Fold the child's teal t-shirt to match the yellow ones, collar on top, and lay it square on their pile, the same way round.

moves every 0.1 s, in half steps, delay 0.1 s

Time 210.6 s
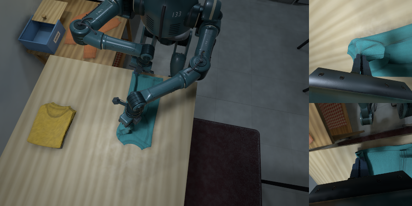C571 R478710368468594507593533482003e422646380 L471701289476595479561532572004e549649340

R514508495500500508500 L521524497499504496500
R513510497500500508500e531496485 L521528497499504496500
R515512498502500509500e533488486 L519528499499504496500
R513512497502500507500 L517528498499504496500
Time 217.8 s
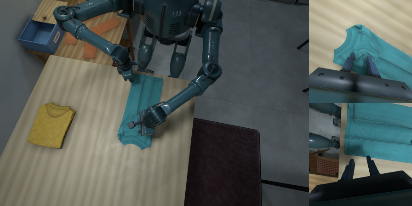C571 R472704356514599502519499402036e402644397 L483705287464593497488499599036e561654337

R499500498 L469514515501502498500
R497498497 L471516515501502498500
R495498497500502500500 L471520515
R491496494501506498500 L471522515
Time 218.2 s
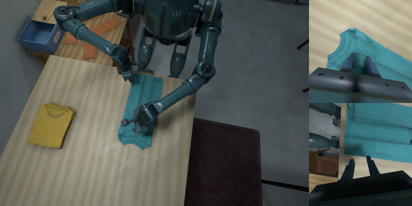C571 R472704355514599502519499402036e402644397 L477708290466594498490499599036e555655338

R488494491501508498500 L474526514
R485494488499508498500 L480528511
R483492485499508498500 L494528509
R480490482499510498500e493492513 L505526505
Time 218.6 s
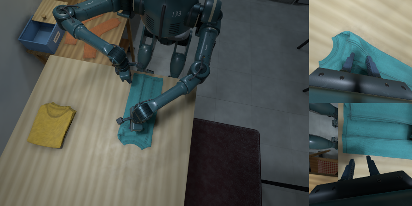C571 R469703354516599501514499401036e401644399 L471713293466594498490499599036e551658340

R476490479499512496500 L512520501
R473490476499514496500 L511512499
R472490474497514495500 L513504497
R472488472497516495500 L519502499
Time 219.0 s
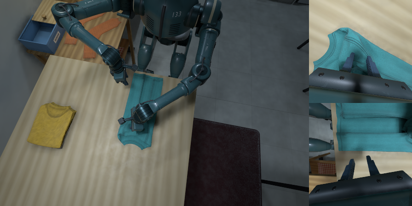C571 R464701349519598499506498400036e399644401 L473717293466594498490499599036e553660339

R471488468497518495500 L523500500
R472490464498520493500 L525500498
R476492458498522493500 L524500496
R479494455498522493500 L526500496
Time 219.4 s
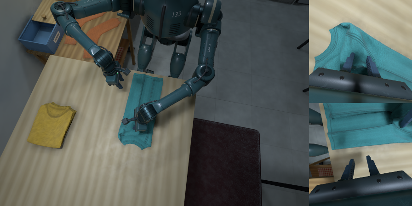C571 R458699342523597494491496401036e398644403 L478717293465594498490499599036e559660338

R484498450497522495500 L523500498
R488500445497522495500 L525500498
R490500442498520493500 L525500498
R490502442498520493500 L526502496
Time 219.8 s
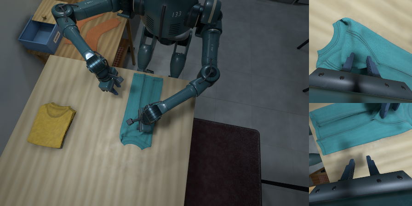C571 R454698332525596489477495403036e399645401 L482717293465594498490499599036e563660337

R489502441497520495500e519500476 L523502498
R489502439497520495500 L523502498
R491500438496520493500 L526500496
R491502440498522493500 L526500496
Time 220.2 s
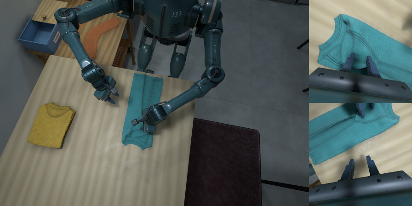C571 R452698318528595483461495408036e405647394 L488717292465594498490499599036e570660337

R491502440497522495500 L523500498
R493502440497520495500 L521500499
R495502441495520495500 L515498498
R494502443495520495500 L509494496
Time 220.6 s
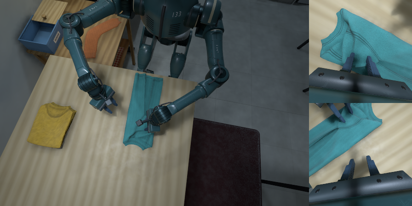C571 R451699307529593478449496414036e409648389 L492717292465594498490499599036e573660337

R498504446497520495500 L510488494
R499506448498518493500 L513482489
R506508454497516495500 L514480485
R509512457497514497500 L515480481
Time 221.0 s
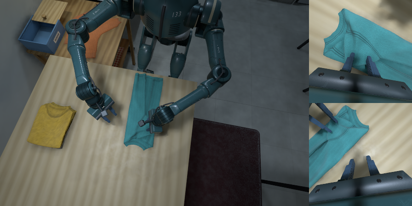C571 R450700296530591473437497422036e416650383 L495715290465594498490499599036e575659337

R515516460499514498500 L511484480499496502500
R516518463499512496500 L506488477499492504500
R517516467499512498500 L503490474498490506500
R518516470499510498500 L499490471498488506500
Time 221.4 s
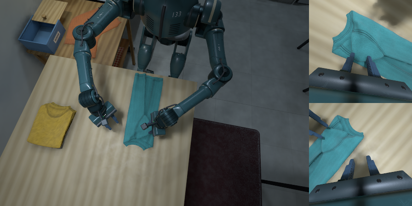C571 R453703287530590469430498429036e424652378 L497712286464593496487499599036e575658337

R517516474499508498500 L500492469498488506500
R516514477499508498500 L498494467498488506500
R513510481498508499500 L498496462498488506500
R513510483498506499500 L494496461498488506500
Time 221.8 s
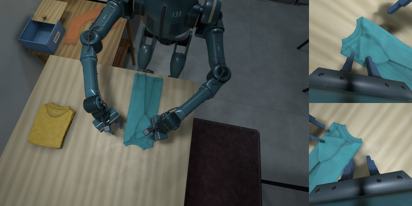C571 R456706282529590466425499434036e431655374 L497710279461592492479499598036e573658337

R510508486499504498500 L493498463498490506500
R507506489499504498500 L494498469499492504500
R504502493 L498500477499494502500
R503502497 L498500485499496502500
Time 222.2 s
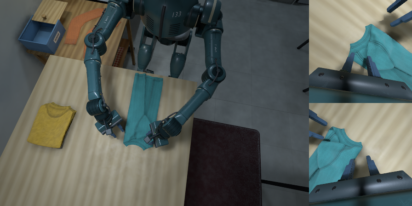C571 R458708279529589464423500436036e435656373 L496709272458590489472499596036e567658337

hold
hold
hold
R502498501500500500495 L504498499
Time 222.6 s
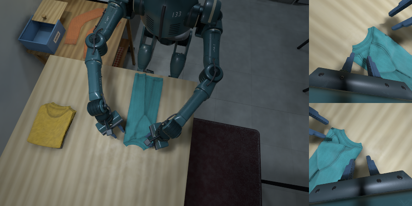C571 R459708278529589464423500437036e436656372 L496709270457590488470498595036e565659337

R508498502502502501500 L511498497
R515496506 L521496497
R525494509501502502500 L530494497
R530492510503502503500 L536492495498502499500
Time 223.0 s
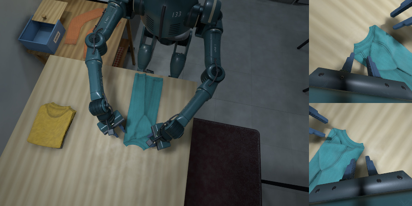C571 R461707279528589465422500438031e435656372 L499709270457590488470499595036e567658337

R538492512505502503500 L536492495
R544494514505502503500 L539492494500502500500
R543494516505502503500 L539492494500502500500
R546496514505504503500 L539492494500502500500
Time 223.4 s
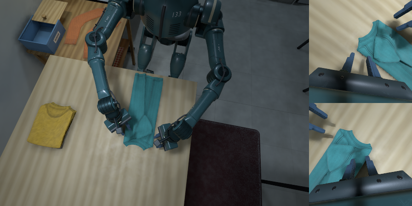C571 R469706282525591467421500439031e436653372 L507707268457590488471499596036e574658337

R546498514505504503500 L538492496500502500500
R546500512505504503500 L536492497500502500500
R544500512505502503500 L534492497
R550504513505502503500 L524494496
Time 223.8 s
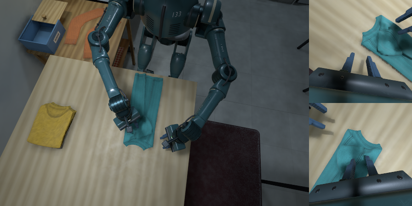C571 R479705285522593470419500441031e440651371 L515705268457590488473500596036e580657337

R550508513505504503500 L515498498
R548514513505504505500
R544518512505504505500
R535522507505502503500 L500500500
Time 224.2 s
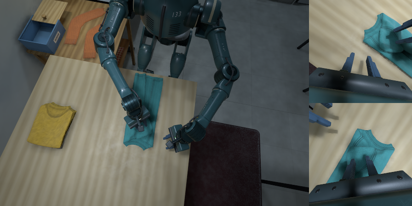C571 R489707287518595473418499443031e446651370 L518705267457590488473500596036e582657337

R526524505504502501500
R517526505
R510524503
R506520502
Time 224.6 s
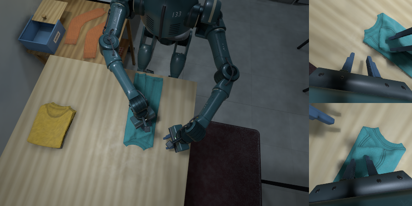C571 R494712289517595475417500444031e451653369 L518705267457590488473500596036e582657337

R502514501
hold
hold
hold
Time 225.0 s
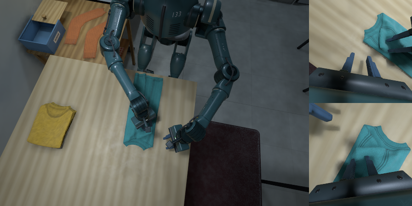C571 R494715289517595475417500444031e451654368 L518705267457590488473500596036e582657337

R501500498
R501504498
R501506498
R501506498
R501506498
